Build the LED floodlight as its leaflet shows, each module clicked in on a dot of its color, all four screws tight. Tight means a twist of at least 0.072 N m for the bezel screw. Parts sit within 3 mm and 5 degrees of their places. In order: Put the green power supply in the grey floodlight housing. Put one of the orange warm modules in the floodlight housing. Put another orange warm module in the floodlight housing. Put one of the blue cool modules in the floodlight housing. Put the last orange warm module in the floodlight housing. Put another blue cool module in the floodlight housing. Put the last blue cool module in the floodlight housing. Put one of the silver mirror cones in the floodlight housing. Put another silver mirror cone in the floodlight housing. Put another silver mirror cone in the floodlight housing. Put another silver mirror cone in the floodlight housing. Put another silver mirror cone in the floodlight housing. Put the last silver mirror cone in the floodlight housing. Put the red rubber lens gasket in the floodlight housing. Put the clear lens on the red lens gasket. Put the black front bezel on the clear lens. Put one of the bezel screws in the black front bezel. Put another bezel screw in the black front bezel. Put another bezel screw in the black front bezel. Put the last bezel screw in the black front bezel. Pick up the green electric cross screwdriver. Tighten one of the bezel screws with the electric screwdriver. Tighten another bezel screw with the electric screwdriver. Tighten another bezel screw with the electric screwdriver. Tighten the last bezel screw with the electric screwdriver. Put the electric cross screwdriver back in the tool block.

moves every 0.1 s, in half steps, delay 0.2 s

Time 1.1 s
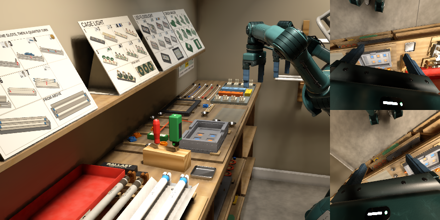C517 R637592679501600500434501425110e687565727 L590588619500600500434500425110e597538544

hold
L498500499
L493500496502494501500
L484498489501486502500
L474498482503478503500
L466498473505470504500e508510473
L456498466505462504500e512514466
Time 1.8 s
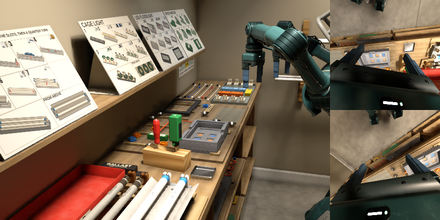C517 R637592679501600500434500425110e687565727 L588588618499600501438500422110e598539543

L450500458507456504500e513520462
L444504450508450502500e511526457
L442508443508444502500e511530455
L441516439508438500500e510538453
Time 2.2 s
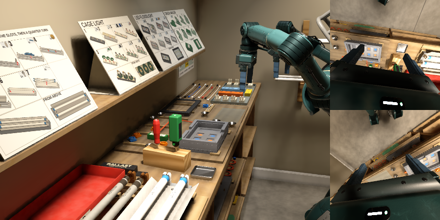C517 R637592679501600500434500425110e687565727 L579588611496600505461503408110e600543536

L442524435511434499500e507546454
L443532433509434497500e507550456
L446542434508434494500
L451552440509432492500
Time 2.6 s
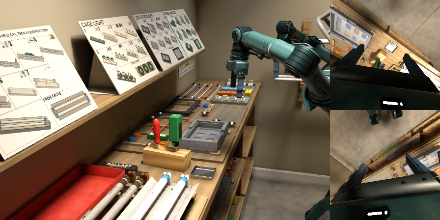C517 R637592679501600500434500425110e687565727 L566591597493599510507510401110e602551525

L455560447507434490500e496564470
L461566457505436489500e489566480
L466572467502440486500e485566487
L471574479500444487500e483562493
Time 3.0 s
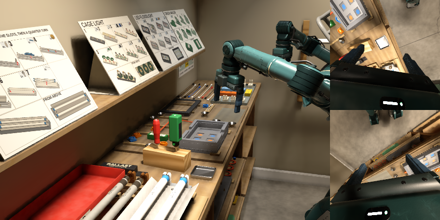C517 R637592679501600500434500425110e687565727 L555601584494599514554515417110e602564518

L476574491499448489500e479558502
L479570500497454489500e477558506
L481566507495458490500e473550515
L485560514492462491500e472542517
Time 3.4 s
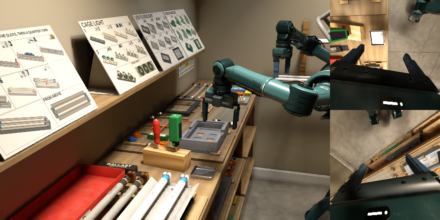C517 R637592679501600500434500425110e687565727 L548617579498599513585509448110e598578516

L489552517491466495500e475534522
L488546519492472498500e477528522
L490540520492476498500e479526523
Re501498498 L491532518492478500500e479518521
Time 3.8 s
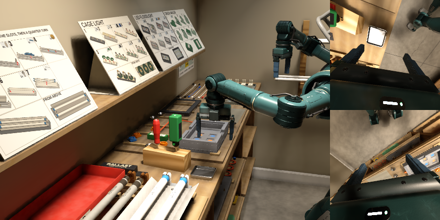C517 R637592679501600500434500425110e687565727 L545631582501600508597501475110e592588520

L493524517491482502500e482512518
L493516517493486502500e483508516
L495514511496490501500e488504511
L496510507498494501500
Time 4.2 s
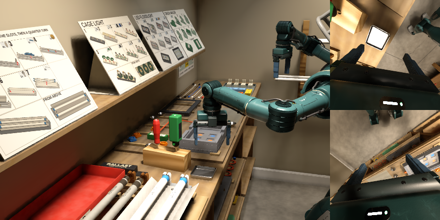C517 R637592679501600500434501425110e688565727 L543638586501600503600499492110e587592525

hold
hold
hold
L491488495500498500500
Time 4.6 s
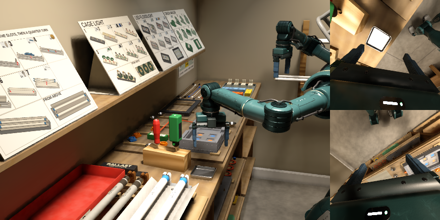C517 R637592679501600500434501425110e688565727 L542640588500600500600500497110e586593527

L478474489
L466458482500498500500
L457448477500498500500
L462454480500496500500
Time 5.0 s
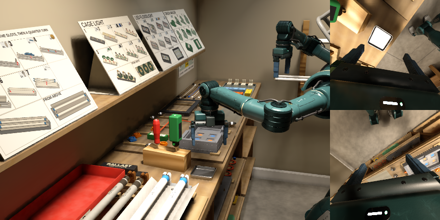C517 R637592679501600500434500425110e688565727 L540637587500600500600500498110e585593528

L473466486
L488484492
L497496497
hold
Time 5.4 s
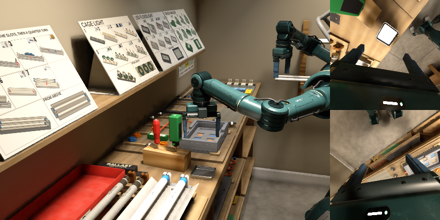C517 R637592679501600500434501425110e688565727 L532628582500600500600500500110e583593531

hold
hold
B502500505
B506499515
B510499526
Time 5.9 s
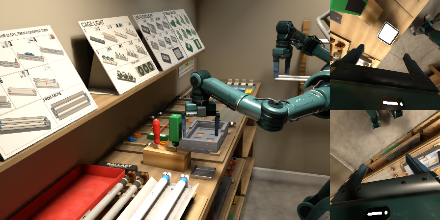C517 R637592679501600500434500425110e688565727 L532627582500600500600500500110e583593531

B513499536
B517499545
B520498553
B523498560
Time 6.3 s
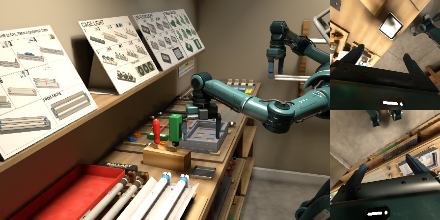C517 R628592677501600500441500420110e677565729 L532627571500600500600500509110e586593526

B526498567
B528499572
B529499576
B530499579
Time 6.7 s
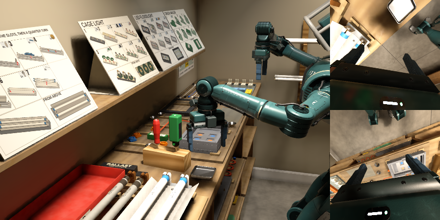C517 R609592671501600500457500410110e648565732 L534627548500600500596500528110e596593515

B530498579
B529498578
B528499575
B527499573
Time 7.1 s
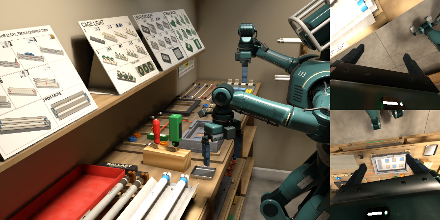C517 R587592658501600500480501402110e611565726 L544627521500600500587500550110e612593503

B526499567
B523498561
B520498554
B517498546
